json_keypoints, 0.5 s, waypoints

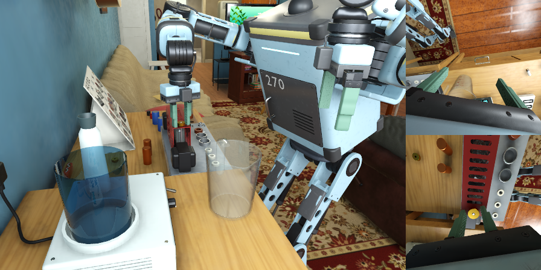R 456 -61 184, 0 0 -100, -100 -8 0, 33. L 326 364 332, 0 0 -100, 57 82 0, 110. Base. Camera 757 692 496, -41 -82 -40, -90 44 1
{"right": {"points": [456.1, -61.0, 304.3, 482.6, -59.4, 184.4, 430.2, -63.4, 184.3]}, "left": {"points": [325.8, 363.9, 451.8, 363.7, 417.0, 331.9, 289.2, 310.4, 331.8]}, "base": [0.0, 0.0, 0.000]}

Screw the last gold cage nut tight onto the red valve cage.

{"right": {"points": [484.0, -86.1, 335.7, 508.8, -77.9, 215.7, 459.0, -94.6, 215.8]}, "left": {"points": [326.1, 364.2, 452.0, 363.9, 417.2, 332.1, 289.4, 310.7, 332.0]}}
